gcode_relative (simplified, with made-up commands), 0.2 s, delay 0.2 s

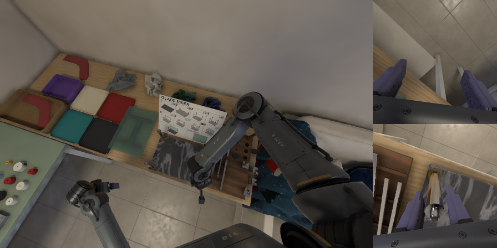R 207 -82 150, 1 0 -100, 8 100 0, 38. L 305 395 162, 0 0 -100, 0 100 0, 94. Base. Head -17 68. Camera 215 -17 987, 37 -11 -92, -30 -96 0

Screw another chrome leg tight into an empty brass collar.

T1 G91 G1 X0.0 Y0.0 Z0.0 A0.0 B0.0 C0.1 S13.1
